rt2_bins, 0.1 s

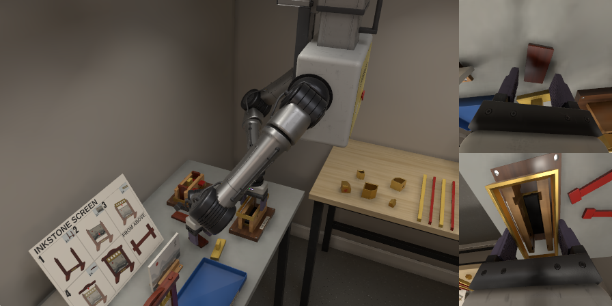R 225 69 100, 0 0 -100, 100 -6 0, 71. L 366 250 35, 0 0 -100, -38 -93 0, 56. Base. Camera -161 1259 1114, 32 -78 -53, -93 -38 0

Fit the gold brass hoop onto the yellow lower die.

0 128 128 126 128 128 128 89 128 128 128 128 128 128 102 128 128 128
